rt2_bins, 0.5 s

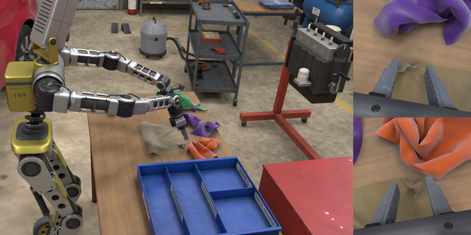R 663 -72 80, 38 0 -93, 0 -100 0, 40. L 666 137 74, 38 0 -92, 0 -100 0, 40. Base. Camera 149 -1706 1130, 24 84 -49, 97 -23 7

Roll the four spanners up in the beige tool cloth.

0 128 128 129 128 128 128 163 127 128 130 128 128 128 163 128 128 128
